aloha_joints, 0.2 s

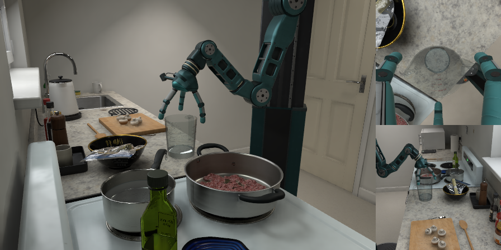R joints 57 11 125 8 -92 161, 292 -333 1075, -4 -13 -99, -79 61 -5, 148, tips 0 -84 153, 73 42 152, -72 42 152. Torso joints 832. Camera 1253 7 1312, -92 -30 -26, -31 95 0
[1.003, 0.187, 2.178, 0.139, -1.612, 2.814, 1.00, 0.000, -0.084, 0.153, 0.073, 0.042, 0.152, -0.072, 0.042, 0.152, 0.832]

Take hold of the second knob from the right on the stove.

[1.003, 0.227, 2.212, 0.140, -1.687, 2.824, 1.00, 0.000, -0.084, 0.153, 0.073, 0.042, 0.152, -0.073, 0.042, 0.152, 0.832]
